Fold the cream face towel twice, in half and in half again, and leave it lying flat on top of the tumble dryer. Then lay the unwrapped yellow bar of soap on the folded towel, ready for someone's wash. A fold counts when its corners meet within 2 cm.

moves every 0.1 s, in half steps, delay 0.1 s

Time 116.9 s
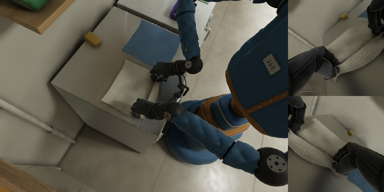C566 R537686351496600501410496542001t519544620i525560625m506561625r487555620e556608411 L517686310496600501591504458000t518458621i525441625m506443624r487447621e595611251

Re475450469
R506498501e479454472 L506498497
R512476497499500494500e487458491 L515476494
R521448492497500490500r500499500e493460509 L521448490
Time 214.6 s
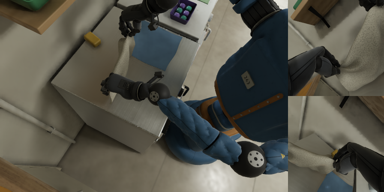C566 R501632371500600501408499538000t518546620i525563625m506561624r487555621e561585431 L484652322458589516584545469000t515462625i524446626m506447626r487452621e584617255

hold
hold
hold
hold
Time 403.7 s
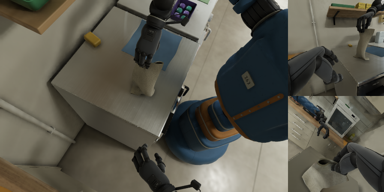C566 R517636340494599487459486410000t517534624i524552625m506550625r487548621e565591437 L524667263503574567584534458042t517482624i526424624m506424624r485424621e617637207

hold
hold
hold
hold
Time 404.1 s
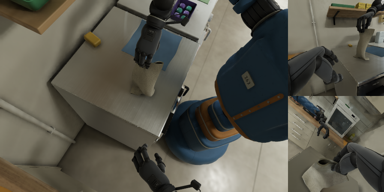C566 R517636340494599487459486410000t517534624i524552625m506550625r487548621e565591437 L524667263503574567584534458042t517482624i526424624m506424624r485424621e617637207

R490492477
R479486455498500502500
R472482439
R469480432496500502500
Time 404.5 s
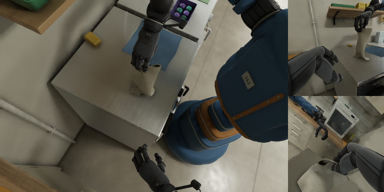C566 R513634332494599486459485410000t517534624i524552625m506550625r487548621e559589430 L524667263503574567584534458042t517482624i526424624m506424624r485424621e617637207

R467480428
R465480428496500504500e465484428
R465480428e470484426
R465480428496500504500e470494424
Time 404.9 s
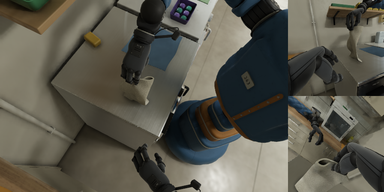C566 R505631317493598484460482410000t517534624i524552625m506550625r487548621e552585415 L524668263503574567584534458042t517482624i526424624m506424624r485424621e617637207

R468484426e472500423
R467490428496500502500e474506421
R465494428
R465498428496500504500
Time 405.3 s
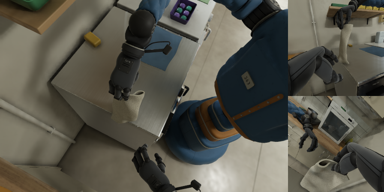C566 R497628300492598481460480411000t517534624i524552625m506550625r487548621e547586399 L524667263503574567584534458042t517482624i526424624m506424624r485424621e617637207

R465506428
R467514432496502504500
R475532447496502504500
R483550466496500504500
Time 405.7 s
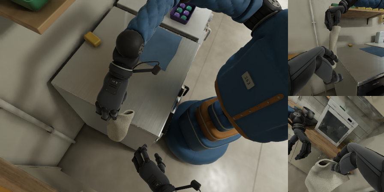C566 R489633285491597479460477411000t517535624i524552625m506550625r487548621e544591383 L524668263503574567584534458042t517482624i526424624m506424624r485424621e617637207

R493550489e496530481
R502540502496500504500
R505518507
hold
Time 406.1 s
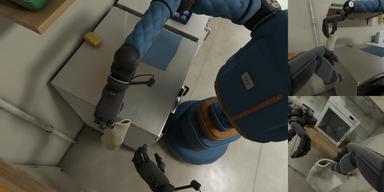C566 R488641284489597477461474412000t517535624i524552625m506550625r487548621e543595382 L524667263503574567584534458042t517482624i526424624m506424624r485424621e617637207

hold
hold
R502498502
hold
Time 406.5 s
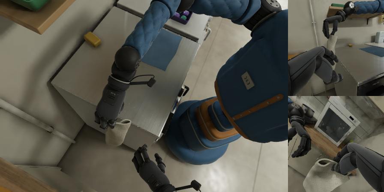C566 R488642284489597476461474412000t517535624i524552625m506550625r487548621e543596382 L524667263503574567584534458042t517482624i526424624m506424624r485424621e617637207

hold
R502498504
hold
hold
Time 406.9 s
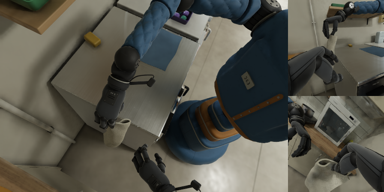C566 R488642284489597476461474412000t517535624i524552625m506550625r487548621e543596382 L524667263503574567584534458042t517482624i526424624m506424624r485424621e617637207

hold
hold
hold
hold
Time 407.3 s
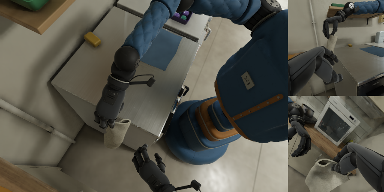C566 R488642284489597476461474412000t517535624i524552625m506550625r487548621e543596382 L524667263503574567584534458042t517482624i526424624m506424624r485424621e617637207

hold
hold
hold
hold
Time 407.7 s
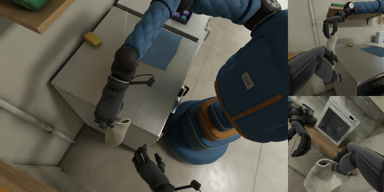C566 R488642284489597476461474412000t517535624i524552625m506550625r487548621e543596382 L524667263503574567584534458042t517482624i526424624m506424624r485424621e617637207

hold
hold
hold
hold
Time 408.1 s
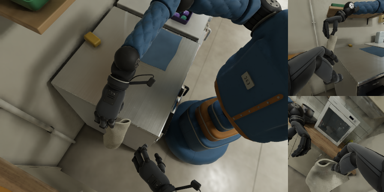C566 R488642284489597476461474412000t517535624i524552625m506550625r487548621e543596382 L524667263503574567584534458042t517482624i526424624m506424624r485424621e617637207

hold
hold
hold
hold
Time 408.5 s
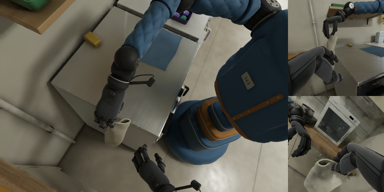C566 R488642284489597476461474412000t517535624i524552625m506550625r487548621e543596382 L524667263503574567584534458042t517482624i526424624m506424624r485424621e617637207

hold
hold
hold
hold
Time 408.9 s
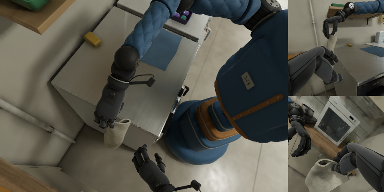C566 R488642284489597476461474412000t517535624i524552625m506550625r487548621e543596382 L524667263503574567584534458042t517482624i526424624m506424624r485424621e617637207

hold
hold
hold
hold
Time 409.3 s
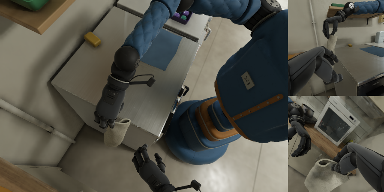C566 R488642284489597476461474412000t517535624i524552625m506550625r487548621e543596382 L524667263503574567584534458042t517482624i526424624m506424624r485424621e617637207

hold
hold
hold
hold
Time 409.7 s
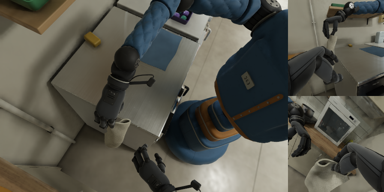C566 R488642284489597476461474412000t517535624i524552625m506550625r487548621e543596382 L524667263503574567584534458042t517482624i526424624m506424624r485424621e617637207

hold
hold
hold
hold
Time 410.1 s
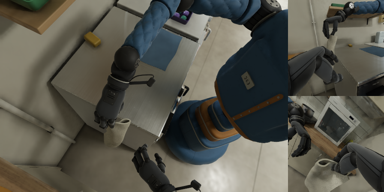C566 R488642284489597476461474412000t517535624i524552625m506550625r487548621e543596382 L524667263503574567584534458042t517482624i526424624m506424624r485424621e617637207

hold
hold
hold
hold
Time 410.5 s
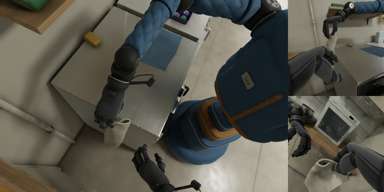C566 R488642284489597476461474412000t517535624i524552625m506550625r487548621e543596382 L524667263503574567584534458042t517482624i526424624m506424624r485424621e617637207

hold
R514502524
R523510545
R528512555502500498500
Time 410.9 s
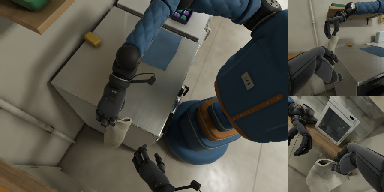C566 R490643289489597476461474412000t517535624i524552625m506550625r487548621e543595388 L524667263503574567584534458042t517482624i526424624m506424624r485424621e617637207

R530514556
R530514556
R530516557
R530516557502500500500e511496549
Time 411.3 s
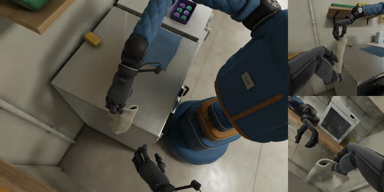C566 R496647301489597477460475412000t517535624i524552625m506550625r487548621e545594401 L524667263503574567584534458042t517482624i526424624m506424624r485424621e617637207

R530518556e513494548
R531518554502500498500
R528522555
R528520555
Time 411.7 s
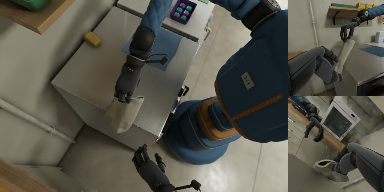C566 R502652313490597478460476412000t517534624i524552625m506550625r487548621e549594413 L524667263503574567584534458042t517482624i526424624m506424624r485424621e617637207

R531522554
R531522554502500498500
R529522553
R529522553e522506541
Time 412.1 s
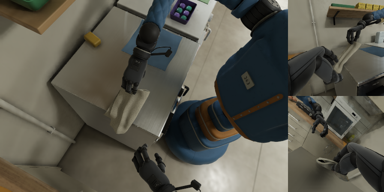C566 R507656323490597479460477411000t517534624i524552625m506550625r487548621e552595421 L524667263503574567584534458042t517482624i526424624m506424624r485424621e617637207

R529520553502498500500e524508541
R531518554
R530520556502500498500
R528518555502500498500
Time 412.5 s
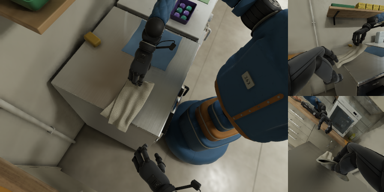C566 R513662337491597480460478411000t517534624i524552625m506550625r487548621e560599435 L524667263503574567584534458042t517482624i526424624m506424624r485424621e617637207

R531516554502500498500
R531514554502500498500
R530514556
R530514556
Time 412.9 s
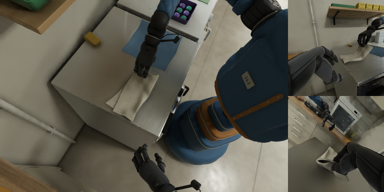C566 R519666349491598481460479411000t517534624i524552625m506550625r487548621e569603444 L524667263503574567584534458042t517482624i526424624m506424624r485424621e617637207

R529514553502500498500
R525510547
R520506534
R512502519502500500500
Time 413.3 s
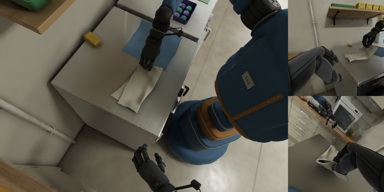C566 R524668359492598482460480411000t517534624i524552625m506550625r487548621e578606452 L524667263503574567584534458042t517482624i526424624m506424624r485424621e617637207

hold
hold
hold
hold
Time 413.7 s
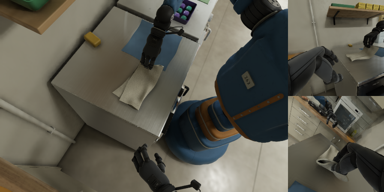C566 R525669360492598482460481411000t517534624i524552625m506550625r487548621e579606452 L524667263503574567584534458042t517482624i526424624m506424624r485424621e617637207

hold
R502496496
hold
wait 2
R496476483 L509502493
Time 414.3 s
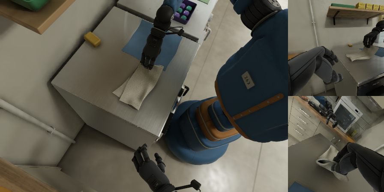C566 R525669360492598482460481411000t517534624i524552625m506550625r487548621e579606452 L524667263503574567584534458042t517482624i526424624m506424624r485424621e617637207

R487452466 L516508484
R481438456e461468472 L520512480
R479434452 L520512480
R479432450 L518510482
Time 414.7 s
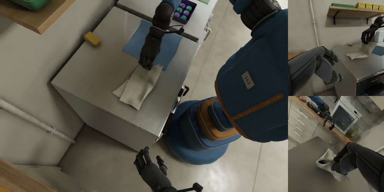C566 R522661354492598482460481411000t517534624i524552625m506550625r487548621e574603448 L526669261503574567584534458042t517482624i526424624m506424624r485424621e619638206

R479434450 L518510482
R479432452 L520510482
R479434450 L520512482
R478438445498500502500e465462450 L520512482
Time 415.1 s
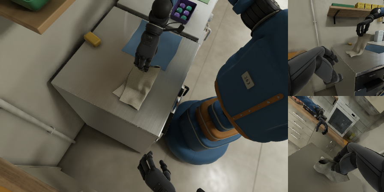C566 R516645342492598482460481411000t517534624i524552625m506550625r487548621e565594438 L530673256503574567584534458042t517482624i526424624m506424624r485424621e624640203

R474444441 L518510484
R471454437 L511504489
R469464432
R467470430
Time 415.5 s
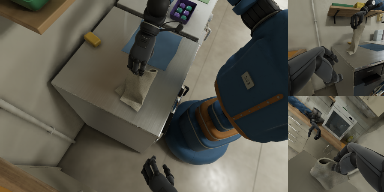C566 R511635330492598482460480411000t517535624i524552625m506550625r487548621e559588429 L533675253503574567584534458042t517482624i526424624m506424624r485424621e626641202

R467470428
R469472428e468484420
R467476428e472490421
R466480426e475496417
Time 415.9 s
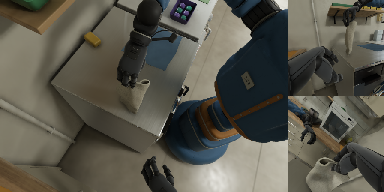C566 R503629314492598482460480411000t517535624i524552625m506550625r487548621e552584414 L533675253503574567584534458042t517482624i526424624m506424624r485424621e626641202

R466486426498500502500e477504415
R466494426e481510414
R466498426
R466502426
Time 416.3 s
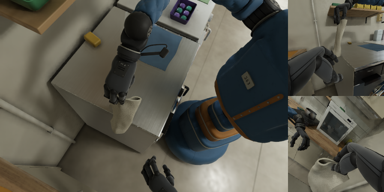C566 R495627298492598481460480411000t517535624i524552625m506550625r487548621e547584395 L533675253503574567584534458042t517482624i526424624m506424624r485424621e626641202

R467508430
R474528441
R481550456
R490568481
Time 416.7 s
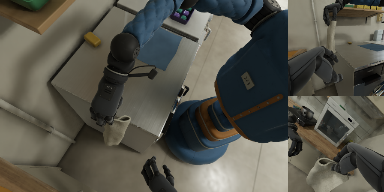C566 R487630282492598481460480411000t517535624i524552625m506550625r487548621e545590376 L533675253503574567584534458042t517482624i526424624m506424624r485424621e626641202

R500576500e495538493
R507580513498500502500
R508580517
R510582519
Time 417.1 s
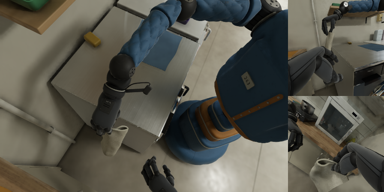C566 R486649280491598480460479411000t517535624i524552625m506550625r487548621e543601375 L533675253503574567584534458042t517482624i526424624m506424624r485424621e626641202

R512580521 L502498502
R513576526e498536518
R517574530e498528518
R522568539e499526530
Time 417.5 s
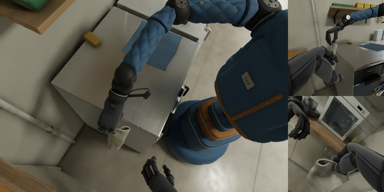C566 R488667285491598480460478411000t517535624i524552625m506550625r487548621e542607380 L533675253503574567584534458042t517482624i526424624m506424624r485424621e626641202

R527558549
R531538564
R537518572
R540504577
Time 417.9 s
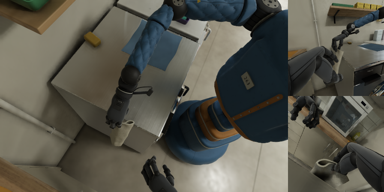C566 R494678297491598480460478411000t517535624i524552625m506550625r487548621e543607393 L533675253503574567584534458042t517482624i526424624m506424624r485424621e626641202

R542500577500500500500
R542498575498500500500e516496576
R541498571e522514581
R534498560e521516567
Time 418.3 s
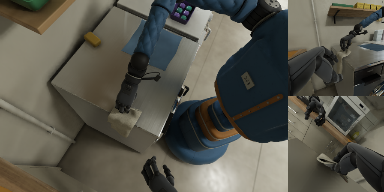C566 R502678313490597479460477411000t517535624i524552625m506550625r487548621e547605410 L533675253503574567584534458042t517482624i526424624m506424624r485424621e626641202

R526498543e516506542
R516498522
hold
R506498501
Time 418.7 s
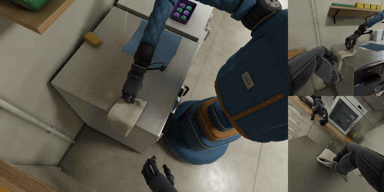C566 R506678321491597479460477411000t517535624i524552625m506550625r487548621e549605416 L533675253503574567584534458042t517482624i526424624m506424624r485424621e626641202

hold
hold
hold
hold
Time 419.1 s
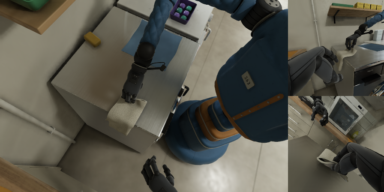C566 R506679321491597479460477411000t517535624i524552625m506550625r487548621e549605416 L533675253503574567584534458042t517482624i526424624m506424624r485424621e626641202

hold
hold
hold
hold
